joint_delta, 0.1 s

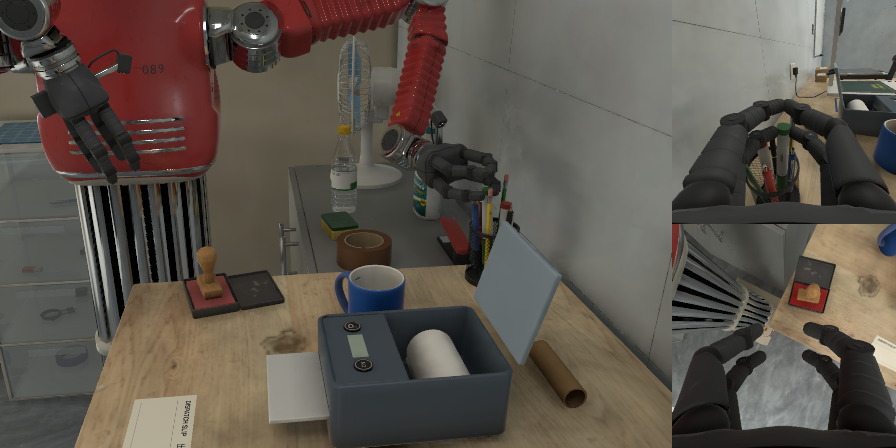R joints 93 25 -78 114 106 -83 62, 356 28 226, -17 31 -94, 88 47 0, 44, tips 18 -30 147, 18 30 147, -18 30 146, -18 -31 146. L joints 42 111 -97 129 -60 -67 -127, 364 592 176, 94 35 0, 34 -93 -10, 0, tips 18 5 146, 18 -6 146, -18 -14 146, -18 13 146. Torso joints 480. Camera 1279 237 494, -92 12 -38, 13 99 0

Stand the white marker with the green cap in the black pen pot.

R500500500500500500500501t500500500i500501500m500500500r500500500 L500501500502501500499500t500488494i500519490m500519492r500481492
